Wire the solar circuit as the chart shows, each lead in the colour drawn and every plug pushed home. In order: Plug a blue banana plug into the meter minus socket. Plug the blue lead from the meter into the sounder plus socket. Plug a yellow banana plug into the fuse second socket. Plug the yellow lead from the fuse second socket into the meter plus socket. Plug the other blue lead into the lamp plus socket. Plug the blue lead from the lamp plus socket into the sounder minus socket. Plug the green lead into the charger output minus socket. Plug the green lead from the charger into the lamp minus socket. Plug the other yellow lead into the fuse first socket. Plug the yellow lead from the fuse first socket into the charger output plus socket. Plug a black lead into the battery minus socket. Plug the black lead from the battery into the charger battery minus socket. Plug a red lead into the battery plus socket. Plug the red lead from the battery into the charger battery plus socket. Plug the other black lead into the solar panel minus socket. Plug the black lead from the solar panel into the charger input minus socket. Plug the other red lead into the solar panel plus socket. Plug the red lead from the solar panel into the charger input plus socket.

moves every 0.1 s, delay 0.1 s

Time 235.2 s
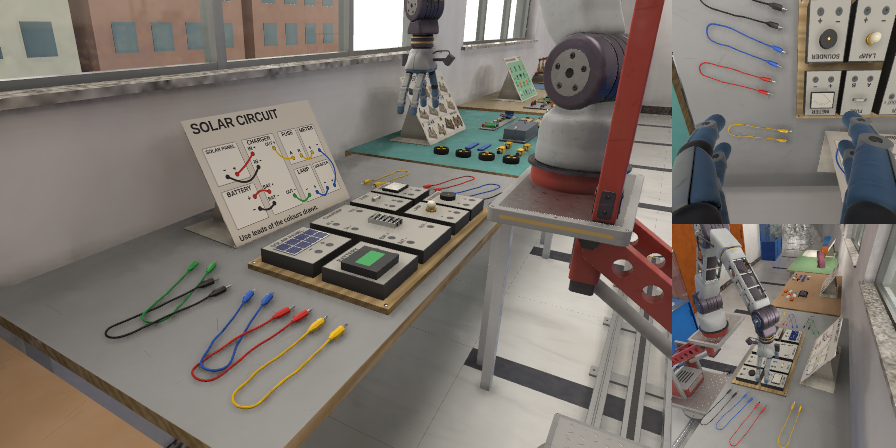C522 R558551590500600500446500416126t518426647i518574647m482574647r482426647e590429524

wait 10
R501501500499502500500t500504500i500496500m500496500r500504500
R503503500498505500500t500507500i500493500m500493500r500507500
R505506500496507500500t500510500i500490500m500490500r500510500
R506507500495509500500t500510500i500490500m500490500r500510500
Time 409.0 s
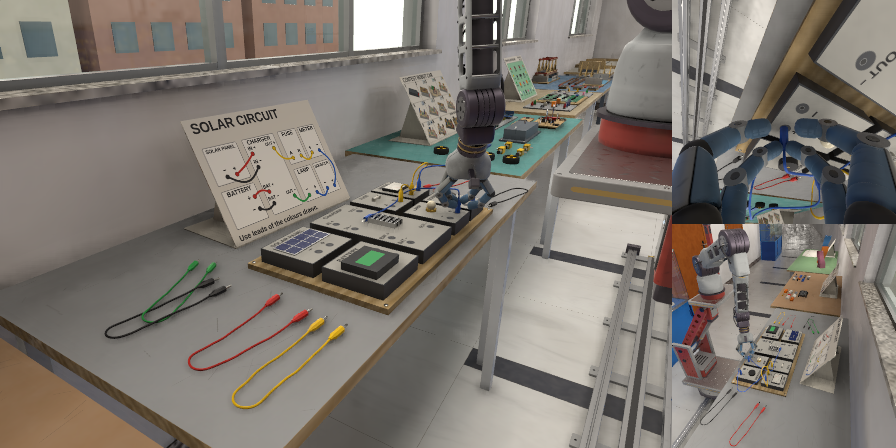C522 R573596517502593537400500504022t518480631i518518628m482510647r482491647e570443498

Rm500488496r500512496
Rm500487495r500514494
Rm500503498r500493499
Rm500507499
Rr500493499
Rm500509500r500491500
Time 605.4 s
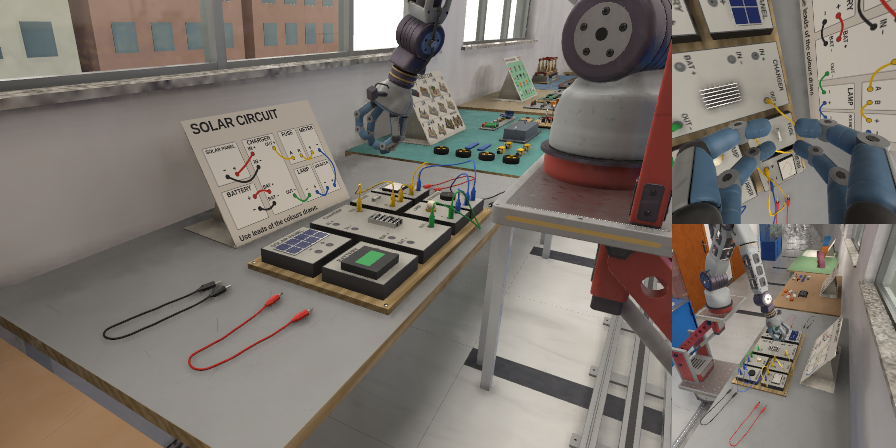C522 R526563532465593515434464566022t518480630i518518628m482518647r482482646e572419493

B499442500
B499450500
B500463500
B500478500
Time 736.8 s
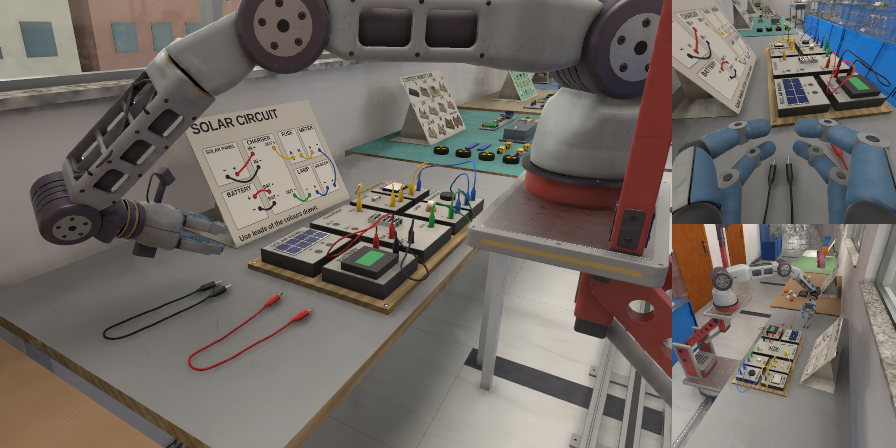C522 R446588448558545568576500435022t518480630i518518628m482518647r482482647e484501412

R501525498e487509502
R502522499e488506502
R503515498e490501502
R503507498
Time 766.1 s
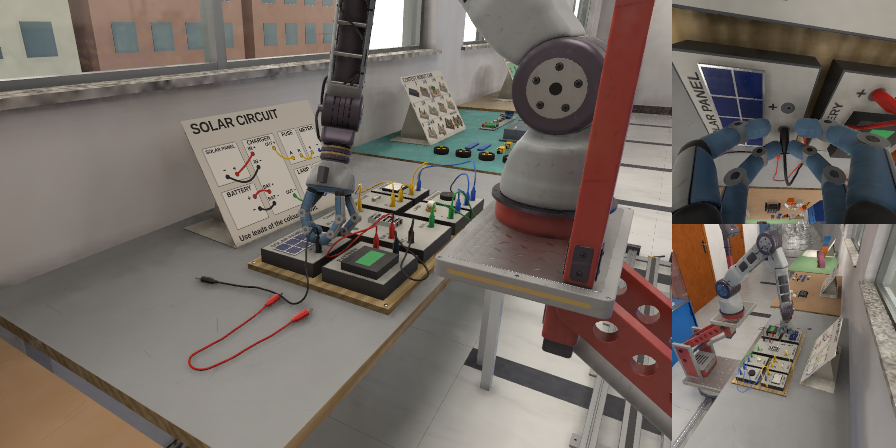C522 R494597472484592466591500458022t518480631i518518628m482511647r482490647e524448477

Rm500491497r500507497
R499498500m500488494r500510495
Rm500486494r500512494
Rm500485493r500514493
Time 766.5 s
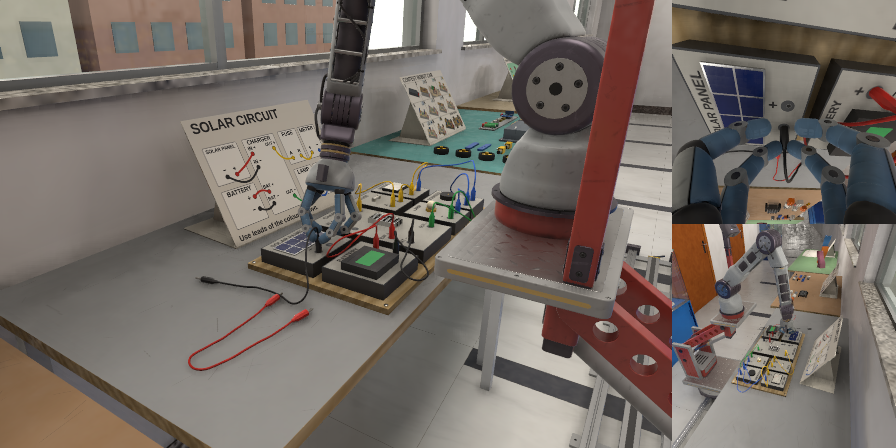C522 R494596472484593466591500458022t518480631i518518628m482510647r482491646e524447477

Rr500515493
hold
Rm500508500r500491500
Rm500507499r500493499
Rm500507499r500493499
Rm500507500r500492500
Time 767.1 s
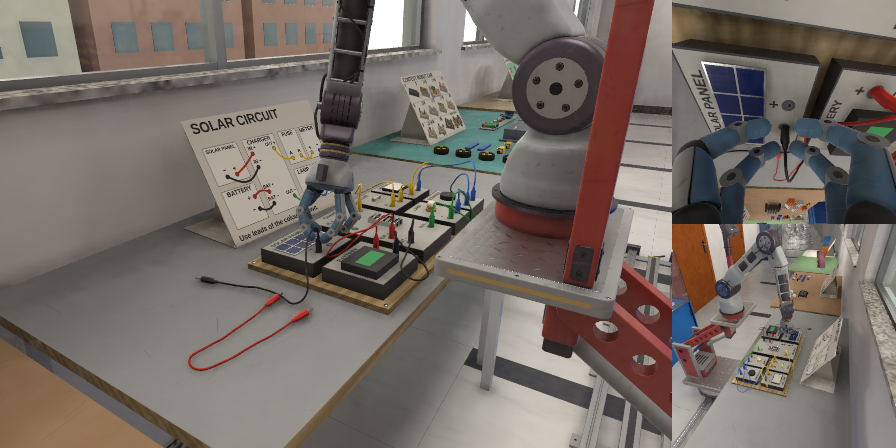C522 R494596472484593466591500458022t518480630i518518628m482516646r482485645e524447476

Rm500503500r500496501
Rm500501500r500498501
Rm500499500
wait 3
R501495501
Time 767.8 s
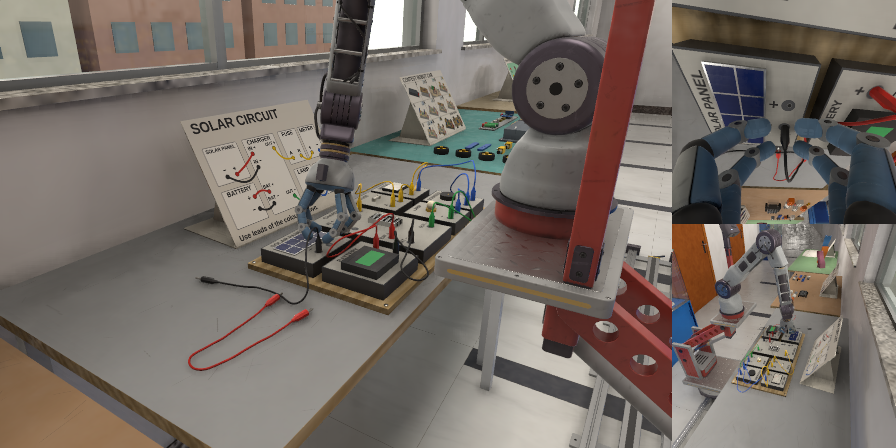C522 R494596472484593466591500457022t518480630i518518628m482518646r482482646e524447476

R501489503
R501481505501500501500
R499477506503499501500
R496474504508497503500
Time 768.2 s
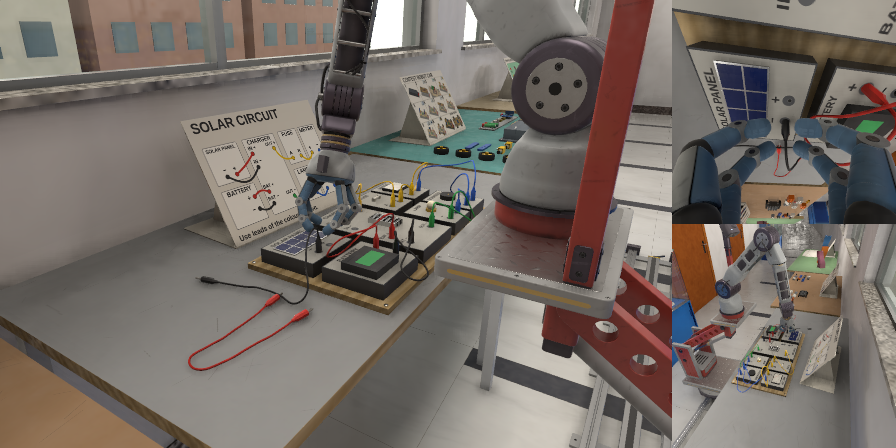C522 R494589474483593468591502458022t518480630i518518628m482518646r482482646e529442474

R493474503513495504500
R492476500517493505500
R491480499518493505500
R491484498517492504500
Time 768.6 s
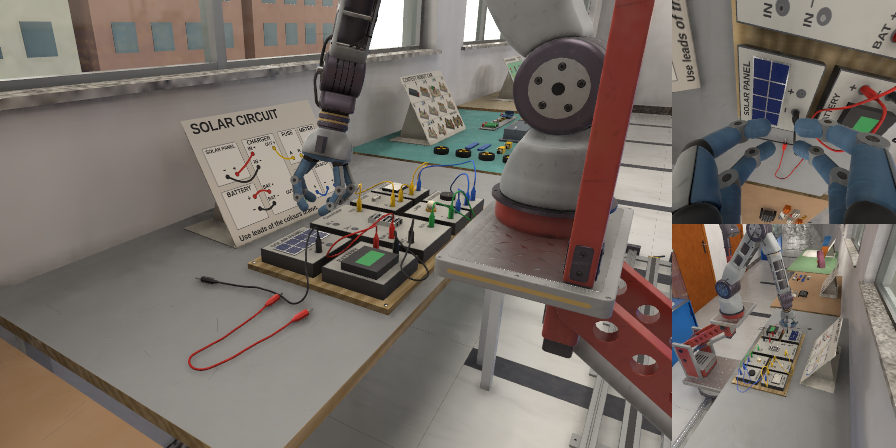C522 R491580475479597486593516468022t518480630i518518628m482518646r482482646e535432462

R490487498517492504500
R487490498517491503500
R485493496517490502500
R483495496516489502500
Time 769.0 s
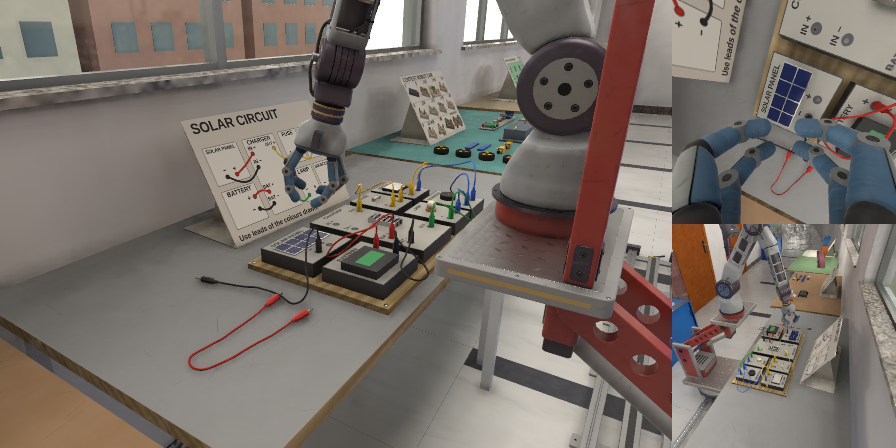C522 R486576475475597506595526485022t518480630i518518628m482518646r482482646e536429452

R482495495516489503500
R481494494516488503500
R480495492516488503500
R481498493515488502500
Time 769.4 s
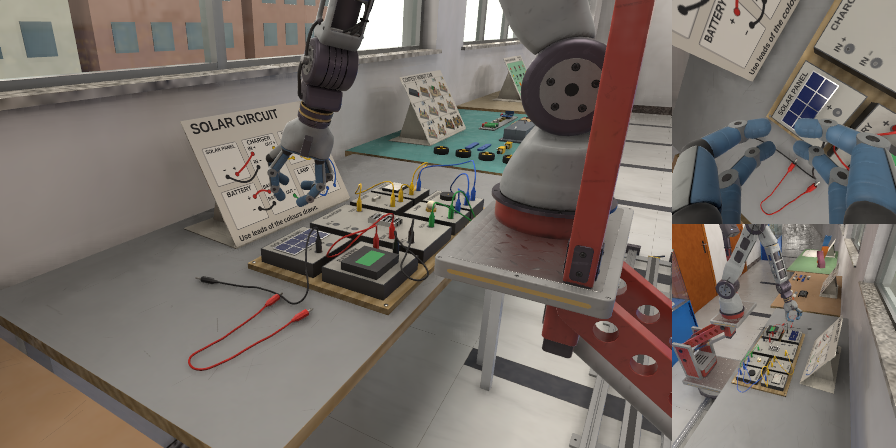C522 R478573472469592522595531507022t518480630i518518628m482518646r482482646e533428445

R481501494514488501500
R482504494514487501500
R482507493514486501500
R482509493514486501500
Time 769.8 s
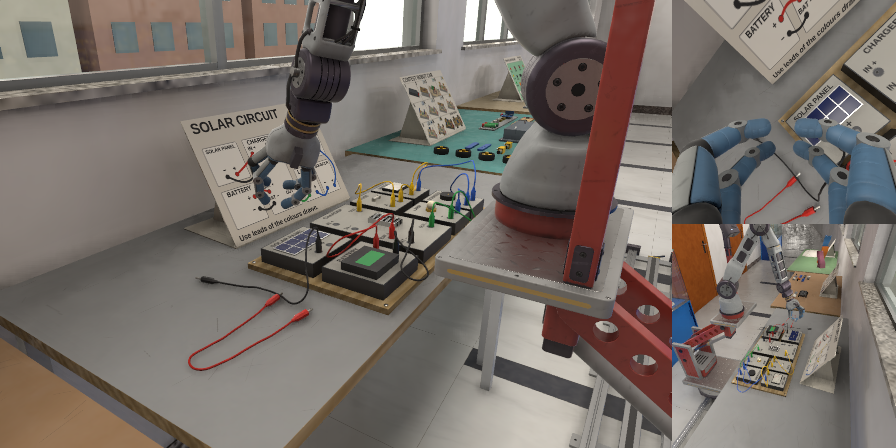C522 R471575470462586534591528530022t518480630i518518628m482518646r482482646e526432441

R481509493513486501500
R481510492513486501500
R482511492513486502500
R482512492514487503500
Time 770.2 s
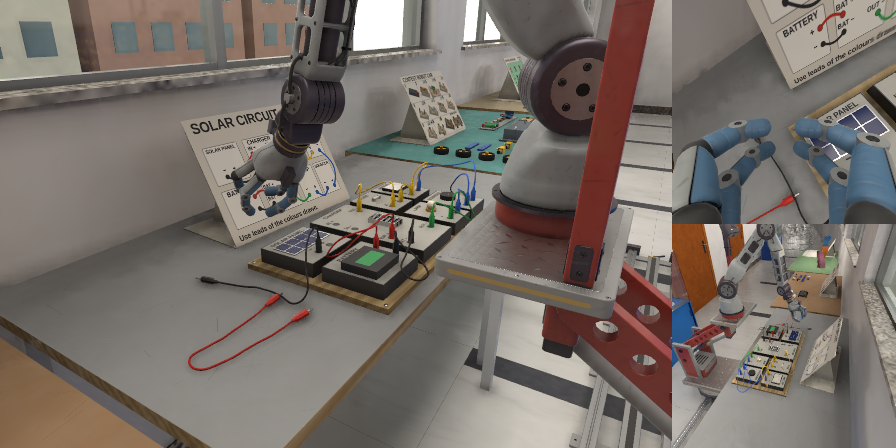C522 R463579467453578541583522552022t518480631i518518628m482518646r482482646e516438438

R482511492513487503500
R482512491513486503500
R482513491513486504500
R481514491513486505500
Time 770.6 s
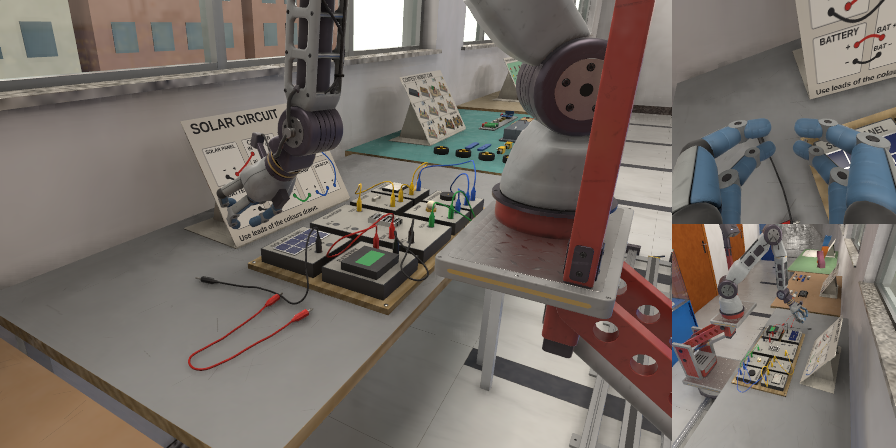C522 R455583464442568544570514570022t518480630i518518628m482518646r482482646e506447434

R481514491513486505500
R481515490512486506500
R480516490511487507500
R480517491511487508500
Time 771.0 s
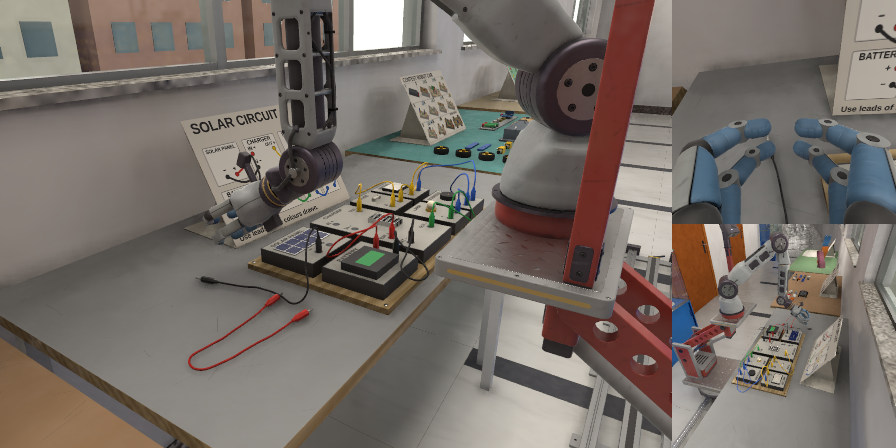C522 R447589460429555543555506583022t518480630i518518628m482518646r482482646e496459433

R481518491510488508500
R487520493508491506500
R492520495505494505500
R497519497503496503500
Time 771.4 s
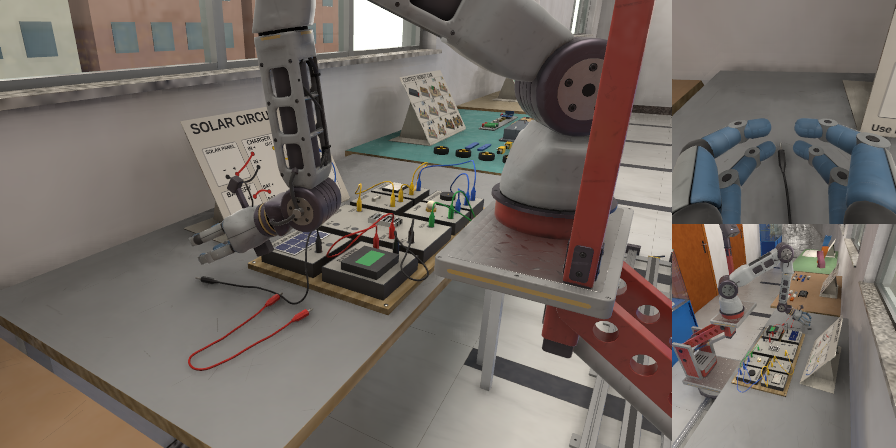C522 R441596457419544538543501590022t518480631i518518628m482518646r482482646e488474433

R499515498
R500508499
hold
R500501500
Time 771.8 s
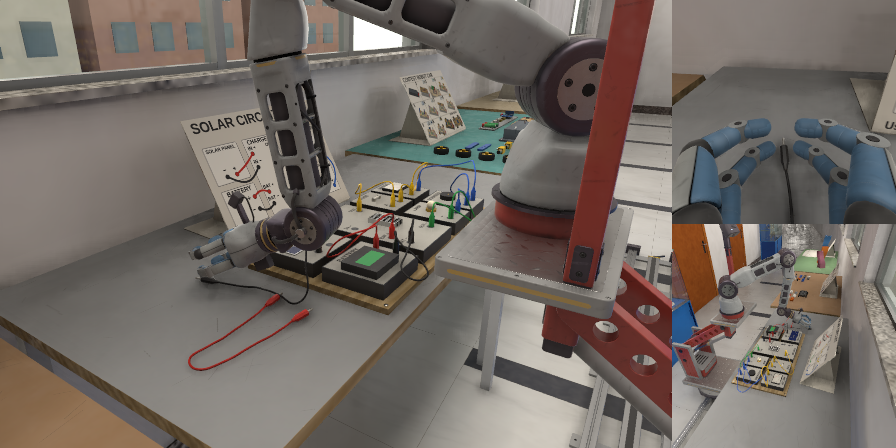C522 R441600456418543537541500591022t518480631i518518628m482518646r482482646e485479433

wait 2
R500501500
R500503500
R500504500501499501500
R500505499
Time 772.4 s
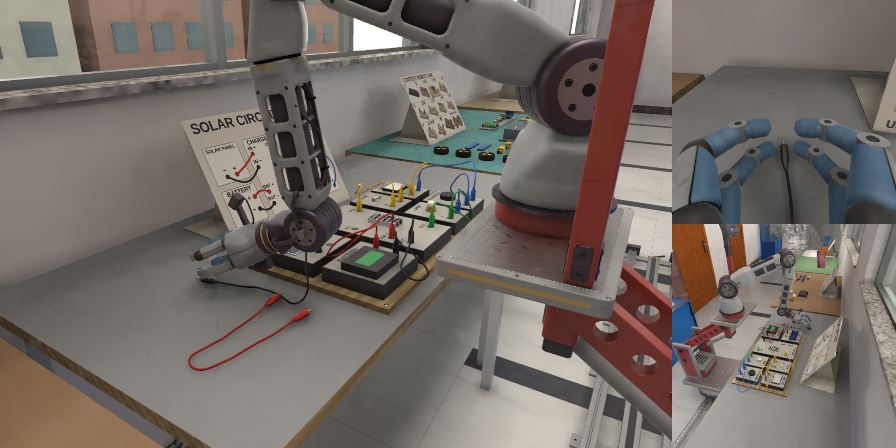C522 R440601456417542537541500591022t518480631i518518628m482518646r482482646e485480433

R500506500
R500506499
R500506500
R500506499501500501500
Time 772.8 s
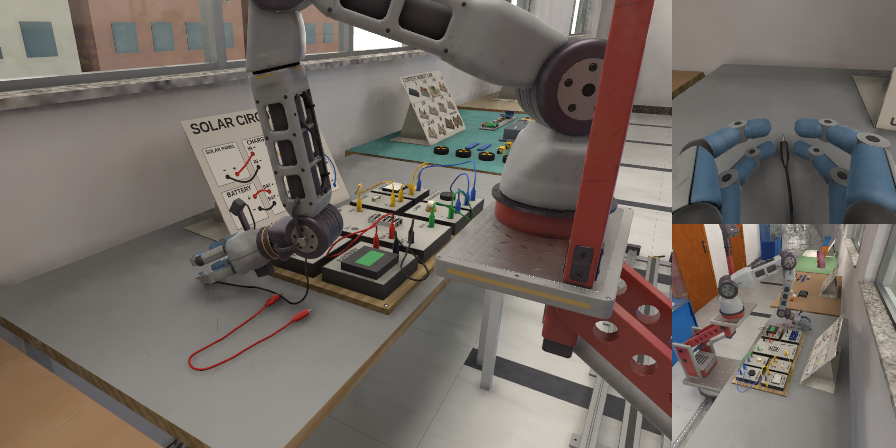C522 R441603456417542537541500591022t518480630i518518628m482518646r482482646e484483433

R500506500
R500506500
R500506500
R500505500
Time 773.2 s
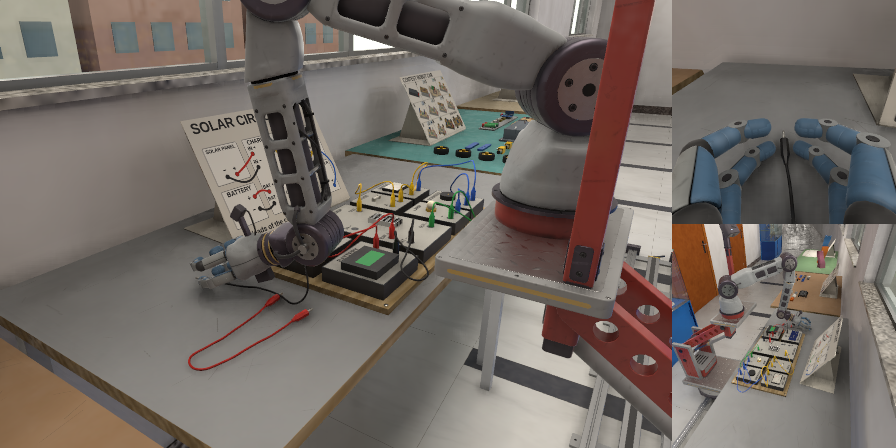C522 R440606456417541537541499591022t518480631i518518628m482518646r482482646e483486433

R500503500
R500502500
R500502499
R500502499
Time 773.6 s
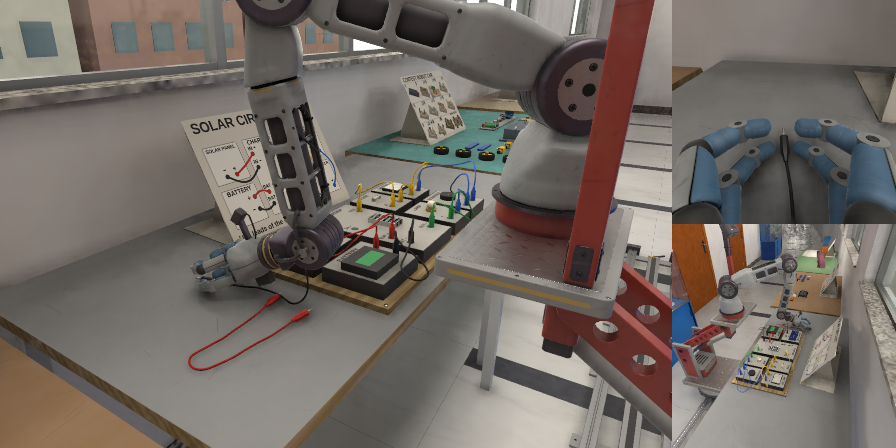C522 R441607456417541537541499591022t518480631i518518628m482518646r482482646e482488433

hold
R500502500
Rr500501501
R500500500
Rm500499501r500501502
hold
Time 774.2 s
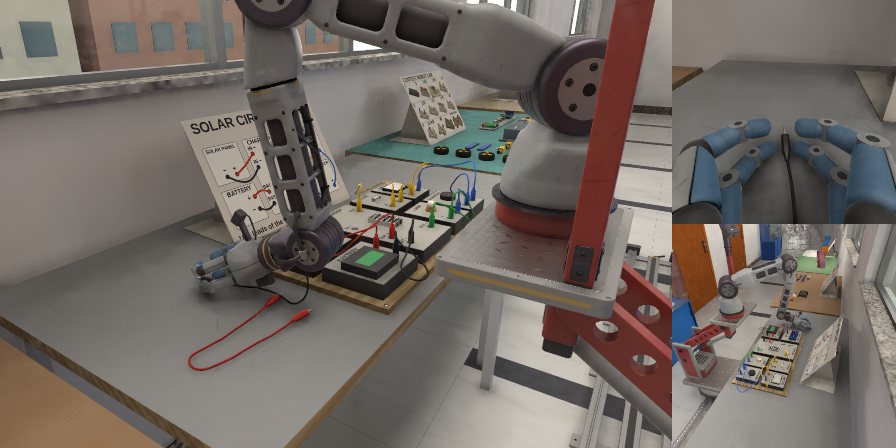C522 R441607456417541537541499591022t518480631i518518628m482518646r482482647e482488433

hold
Rr500499499
Rm500500499r500498498
Rr500496498
R500501500r500497498
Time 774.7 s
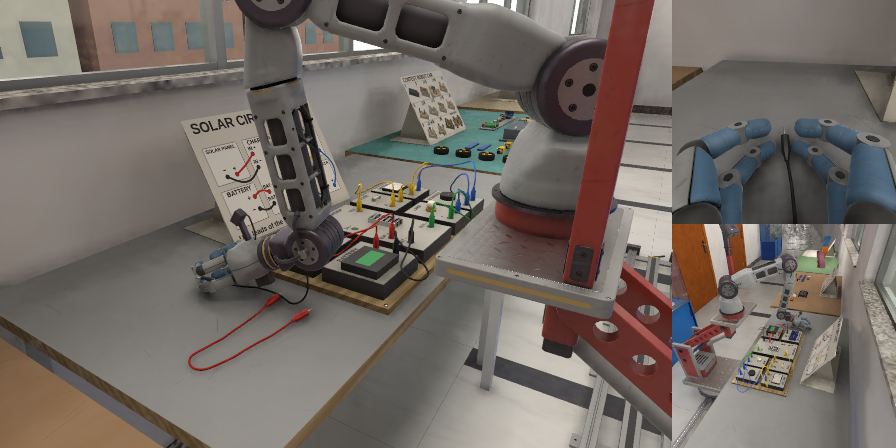C522 R440607456417541537541499591022t518480631i518518628m482517647r482482646e482488433

R500501500m500501500
Rm500502500r500501501
R500501500
Rm500503501
Rr500503501
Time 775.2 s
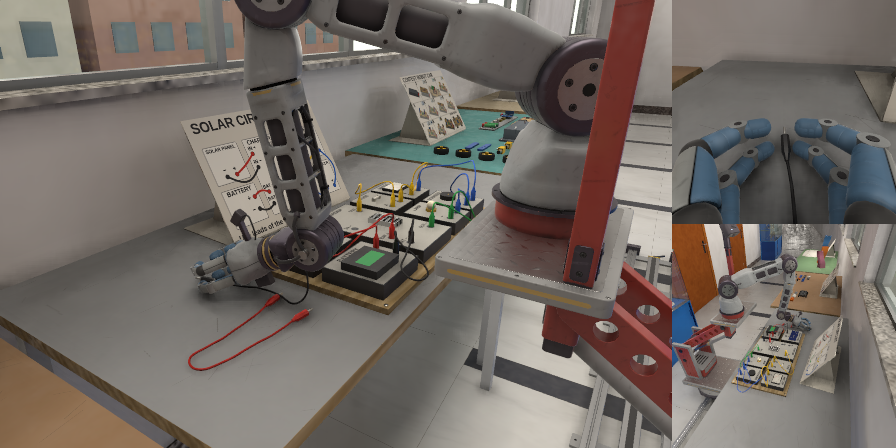C522 R440607456417540537541499591022t518480630i518518628m482519646r482481646e482488433

Rm500501501r500504502
Rm500499501r500505502
Rm500498500
Rr500503499
Rr500502497
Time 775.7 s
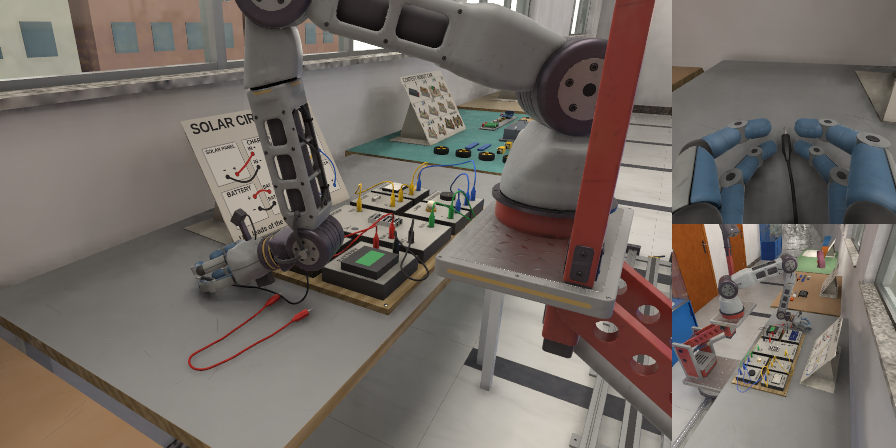C522 R440607455416540537541500591022t518480631i518518628m482518647r482484648e482488433

Rr500497498
R500502501500500500500r500495498
R501501501499500500500r500494498
Rm500501500r500495499
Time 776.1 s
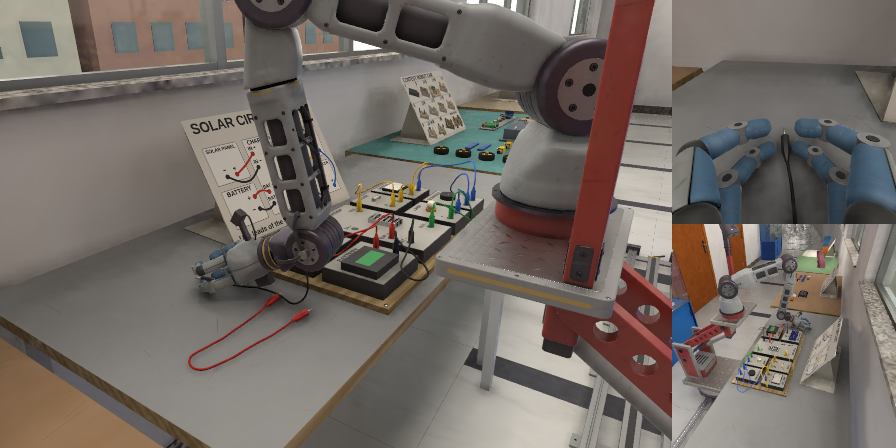C522 R440607456416540537541500591022t518480631i518518628m482517647r482480645e482488433

R501501500499500500500m500502500r500500501
R500501500m500504500r500503502
Rm500504500
Rm500504500
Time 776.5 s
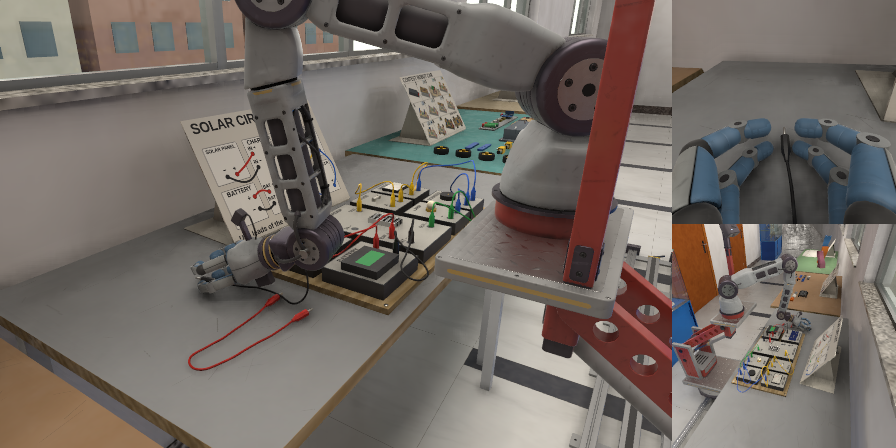C522 R440607456416540537540501591022t518480630i518518628m482519646r482480647e482488433

Rm500504501r500504500
Rm500500501r500506499
Rm500487497r500515495
Rr500512496
Rm500488496r500509496
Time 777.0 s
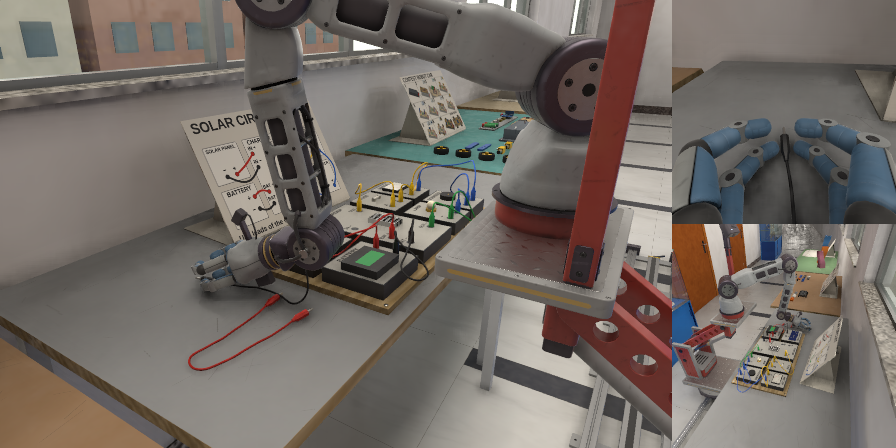C522 R441607456416541537541501591022t518480631i518518628m482514645r482490644e482488434

Rm500494498r500506498
hold
Rm499494498
Rm499494498
Rm499494498
Rm499494498
Rm499494498
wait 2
R501495501
R502488503499501499500
R503480504497503498500
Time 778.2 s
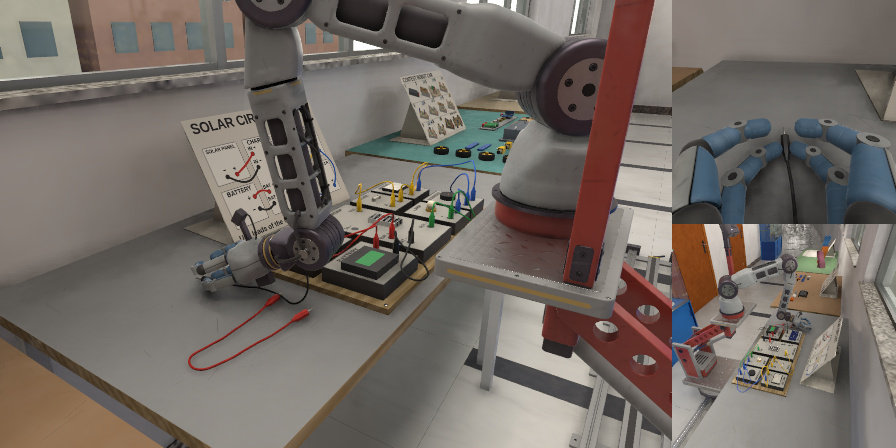C522 R441606456416541537541501591022t518480630i518518628m482514645r482490645e483485434

R505477504496505497500
R510473505494508496500
R515470506492511494500
R519469507489513494500
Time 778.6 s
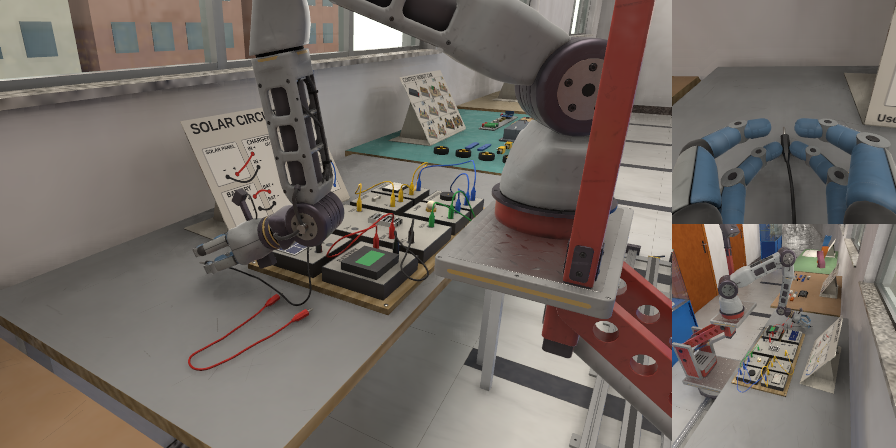C522 R444597458422547541548505587022t518480630i518518628m482514645r482490645e490470433

R520472509488514494500
R521473510488515495500
R521474510487515496500
R522476511487516497500
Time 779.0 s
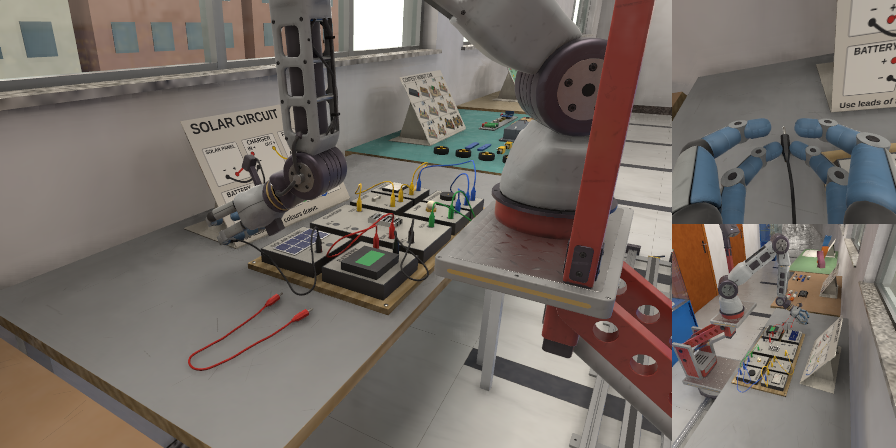C522 R453585462434560546565514575022t518480630i518518628m482514645r482490645e502451433

R522479513487516497500
R523483515487516497500
R524487517487517498500
R525489518487517498500
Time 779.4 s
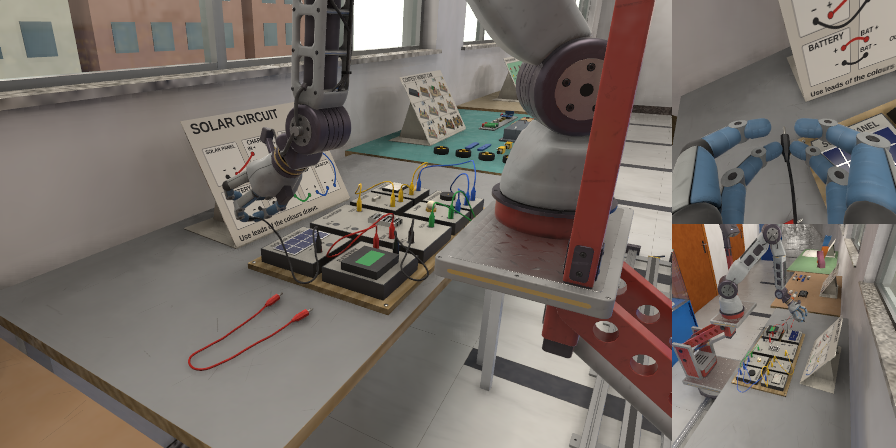C522 R462578468447571547580523555022t518480630i518518628m482514645r482490645e514440436

R526490517488517499500
R526490518488517499500
R525491518488517500500
R525492518487516500500
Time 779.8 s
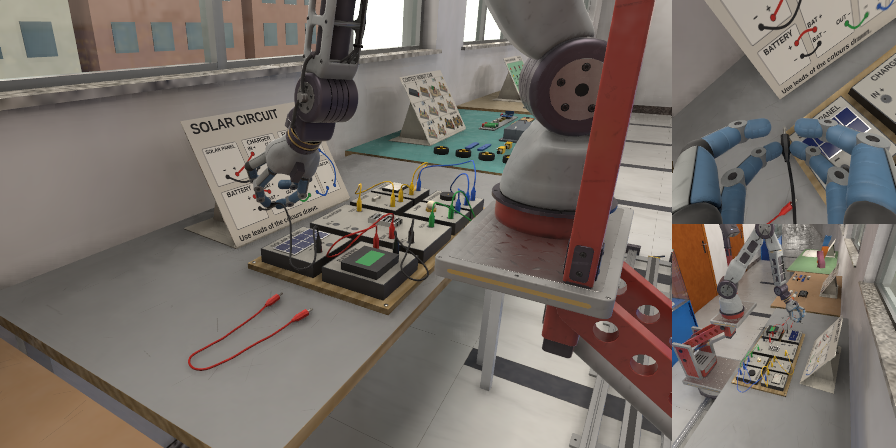C522 R473574475459580545591530530022t518480630i518518628m482514645r482490645e525432441

R524493517488516500500
R524494516488517501500
R523494515488517502500
R523496515487516502500
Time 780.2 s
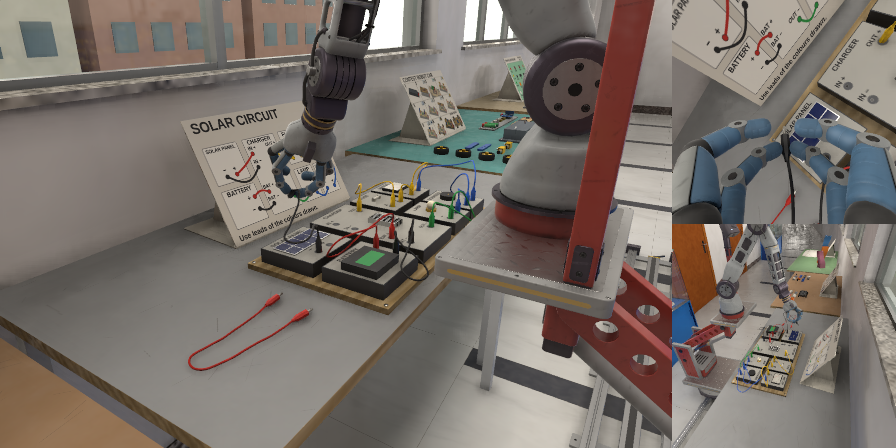C522 R483571481468586539594534503022t518480630i518518628m482514645r482490645e534428446

R523496515486515501500
R524500515485514501500
R524503515485513500500
R522506512486510499500
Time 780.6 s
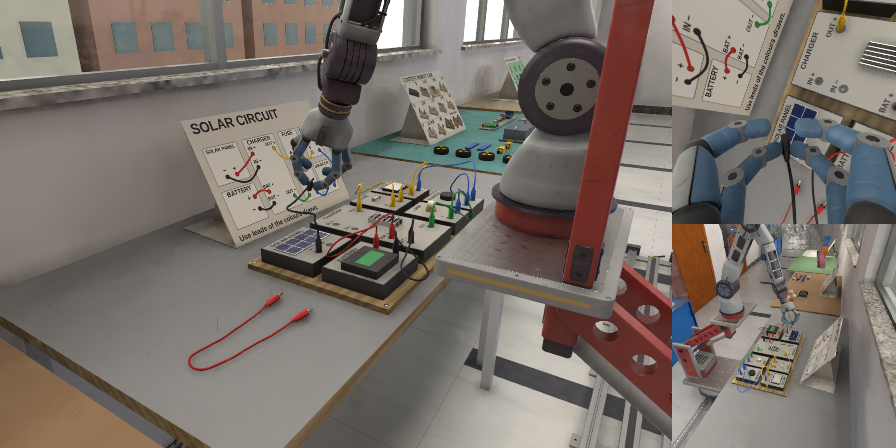C522 R492571487473592527591534476022t518480630i518518628m482514645r482490644e542426452

R516504509489508500500
R513504507491506501500
R514504507490506501500
R516504508488507502500
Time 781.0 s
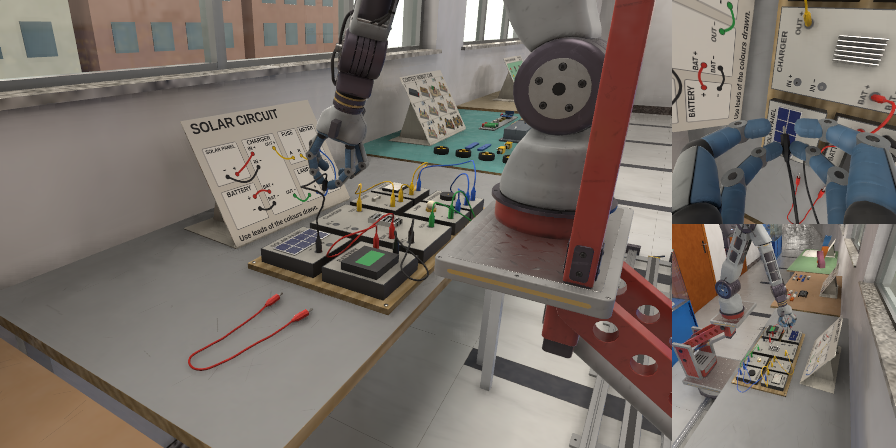C522 R499572490475596515588529462022t518480630i518518628m482514645r482490644e545426458

R517505509486509502500
R515508509485509501500
R512511510484508500500
R509514511484508500500
